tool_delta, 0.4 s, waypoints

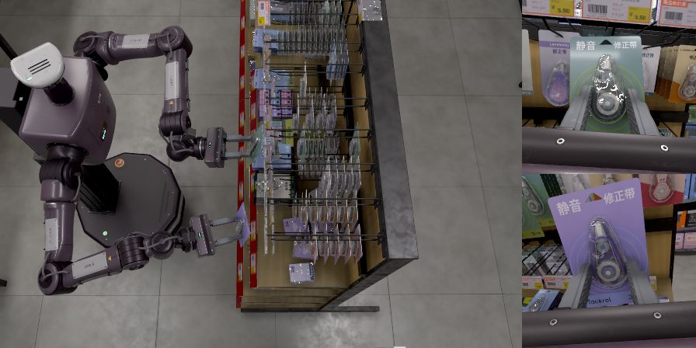R -50 1274 336, 94 18 28, 26 11 -96, 40. L -19 1224 566, 97 -23 -6, -5 3 -100, 39. Base. Camera 2490, 2 93 37, 100 -2 0

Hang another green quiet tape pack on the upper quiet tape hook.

R500499500500500500494 L507502507500500500494
